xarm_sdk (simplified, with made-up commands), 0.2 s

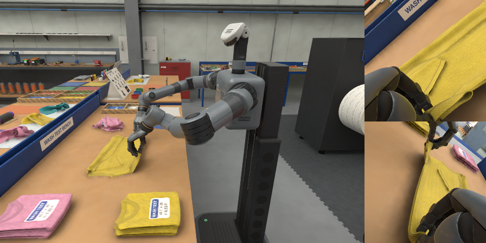R 556 -210 50, 0 1 -100, 28 96 1, 0, tips 18 46 120, 25 61 125, 6 58 124, -13 54 121. L 539 89 79, -8 0 -100, -99 8 8, 0, tips 17 -46 120, 25 -60 125, 6 -57 124, -13 -53 121. Base. Camera 375 1086 606, -5 -94 -35, -100 5 1
right.set_servo_cartesian([555.8, -209.6, 49.7, 179.6, -0.3, 163.5])
right.set_gripper_position(0)
right.move_thumb(18.2, 45.9, 119.6)
right.move_index(24.7, 60.5, 124.5)
right.move_middle(5.6, 58.5, 124.1)
right.move_ring(-13.2, 53.9, 121.1)
left.set_servo_cartesian([539.2, 88.9, 79.4, 175.4, -0.1, -94.5])
left.set_gripper_position(0)
left.move_thumb(17.2, -45.6, 119.9)
left.move_index(24.6, -59.6, 124.8)
left.move_middle(5.6, -56.9, 123.9)
left.move_ring(-13.1, -52.7, 121.0)
base.move(0.0, 0.0, 0.0)

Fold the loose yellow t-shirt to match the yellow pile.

right.set_servo_cartesian([561.3, -210.3, 56.6, 179.7, -0.3, 163.5])
right.move_thumb(21.2, 66.8, 109.6)
right.move_index(22.7, 41.5, 116.5)
right.move_middle(5.6, 49.9, 119.9)
right.move_ring(-13.3, 53.8, 121.2)
left.set_servo_cartesian([556.8, 87.5, 93.3, 173.3, -0.3, -94.5])
left.move_thumb(21.1, -66.7, 108.8)
left.move_index(22.7, -40.0, 116.5)
left.move_middle(5.6, -48.6, 119.6)
left.move_ring(-13.2, -52.7, 121.0)
base.move(0.1, 0.0, 0.0)
